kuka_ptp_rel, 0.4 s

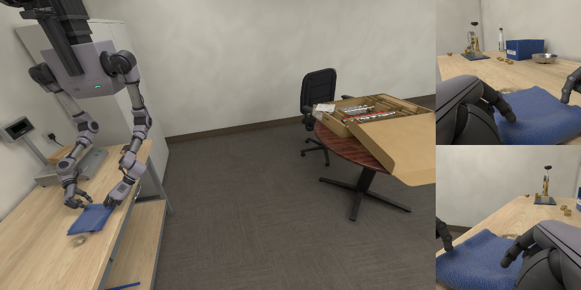R joints -9 -7 88 51 -40 -28, 428 -66 196, 12 63 -76, 97 8 22, 21, tips 15 21 124, 23 72 126, 5 43 74, -11 40 66, -27 37 60. L joints -8 -6 87 52 -43 -31, 429 71 196, 9 -62 -78, -96 14 -22, 21, tips 15 -21 125, 23 -72 126, 5 -43 75, -11 -40 66, -27 -37 60. Torso joints 719. Base. Camera 1041 745 900, -83 -9 -55, -2 99 -13

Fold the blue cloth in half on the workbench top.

R: PTP_REL {A1 -7.91, A2 1.95, A3 18.72, A4 -16.10, A5 -8.72, A6 21.48}
R: GRIP(24.2)
L: PTP_REL {A1 -8.41, A2 1.72, A3 19.04, A4 -15.80, A5 -7.31, A6 21.92}
L: GRIP(24.1)
